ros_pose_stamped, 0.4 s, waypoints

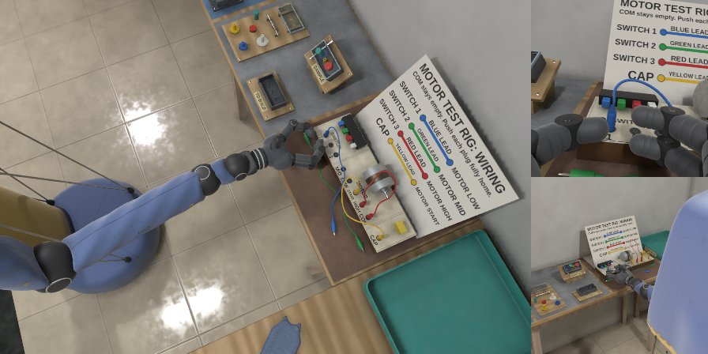R 964 -215 69, 99 1 -15, 1 -100 4, 20, tips 0 -22 158, 15 21 160, -15 21 160. Base. Camera 655 -548 1081, 11 27 -96, 92 -39 0
pose: {position: {x: 0.9641, y: -0.2150, z: 0.0690}, orientation: {x: 0.757, y: 0.020, z: 0.653, w: 0.012}}
gripper: {position: 0.0204}
thumb: {thumb_x: 0.0000, thumb_y: -0.0220, thumb_z: 0.1582}
index: {index_x: 0.0152, index_y: 0.0206, index_z: 0.1603}
middle: {middle_x: -0.0152, middle_y: 0.0212, middle_z: 0.1603}
base: {forward: 0.0000, left: 0.0000, turn_left: 0.000}

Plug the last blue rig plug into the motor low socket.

pose: {position: {x: 0.8998, y: -0.2830, z: 0.0997}, orientation: {x: 0.845, y: 0.204, z: 0.478, w: 0.126}}
gripper: {position: 0.0197}
thumb: {thumb_x: 0.0000, thumb_y: -0.0222, thumb_z: 0.1583}
index: {index_x: 0.0152, index_y: 0.0215, index_z: 0.1600}
middle: {middle_x: -0.0152, middle_y: 0.0200, middle_z: 0.1603}
base: {forward: 0.0000, left: 0.0001, turn_left: 0.001}
